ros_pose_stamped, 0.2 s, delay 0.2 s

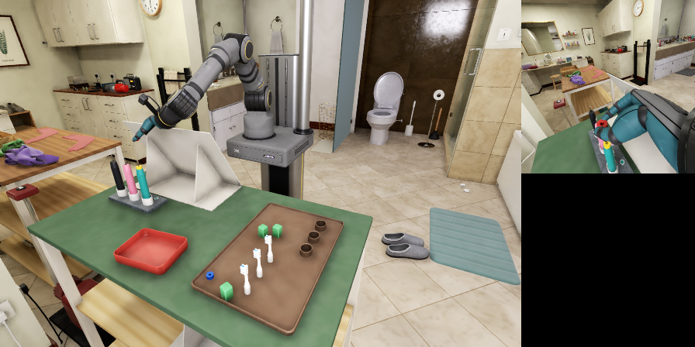R 552 -139 264, 55 -57 -61, -72 -69 0, 6, tips 14 25 104, 13 51 105, 5 37 55. Base. Camera 1039 601 507, -77 -47 -43, -51 86 -4
pose: {position: {x: 0.5520, y: -0.1392, z: 0.2644}, orientation: {x: 0.826, y: -0.352, z: 0.406, w: 0.171}}
gripper: {position: 0.0060}
thumb: {thumb_x: 0.0136, thumb_y: 0.0254, thumb_z: 0.1043}
index: {index_x: 0.0135, index_y: 0.0510, index_z: 0.1055}
middle: {middle_x: 0.0053, middle_y: 0.0370, middle_z: 0.0549}
base: {forward: 0.0000, left: 0.0000, turn_left: 0.000}

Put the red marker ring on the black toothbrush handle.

pose: {position: {x: 0.5539, y: -0.2559, z: 0.2281}, orientation: {x: 0.810, y: -0.386, z: 0.399, w: 0.188}}
gripper: {position: 0.0000}
thumb: {thumb_x: 0.0147, thumb_y: 0.0319, thumb_z: 0.1023}
index: {index_x: 0.0145, index_y: 0.0435, index_z: 0.1029}
middle: {middle_x: 0.0053, middle_y: 0.0370, middle_z: 0.0555}
